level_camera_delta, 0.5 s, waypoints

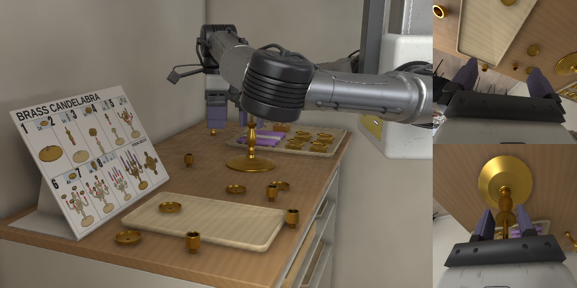R 112 325 1446, 0 100 0, -90 0 43, 43. L 5 229 1072, 0 100 0, 6 0 100, 94. Base. Camera 1321, 0 26 97, 100 -1 0

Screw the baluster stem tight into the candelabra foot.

R500500500500361500500 L500500500 B500500500
